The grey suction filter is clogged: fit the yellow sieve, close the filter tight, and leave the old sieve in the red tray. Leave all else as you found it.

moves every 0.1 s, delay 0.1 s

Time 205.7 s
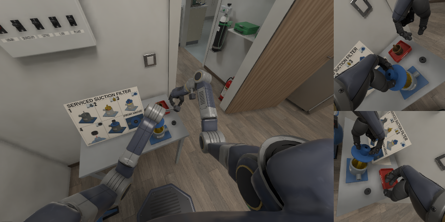C552 R514635375500600500404500527018t515530624i524564626m506563625r490540566l479539559e548616303 L485639348500600500525500403026t515475624i524434626m507434625r490457556l478458551e453623264

L501506498
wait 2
L499499499
hold
L498499499
R498499498
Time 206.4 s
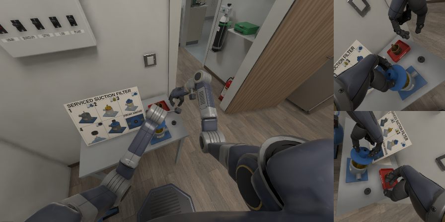C552 R514635375500600500404500527018t515530624i524564626m506563625r490540566l479539559e548616303 L485640348500600500525500403026t515475624i524434626m507434625r490457556l478458551e453624263

L498499499
R499499499
Lt503485497m500506498
hold
L499501498501500500500
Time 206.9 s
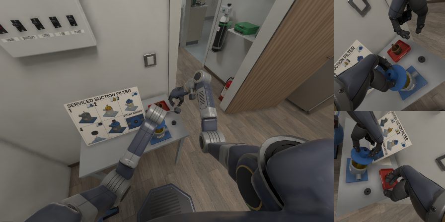C552 R514635375500600500404500527018t515530624i524564626m506563625r490540566l479539559e548616303 L485640348500600500525500403026t516475625i524434626m507435625r490457556l478458551e453624263

L499506498
L499511498
L499514498501500500500
L499514498
L499511499501500499500
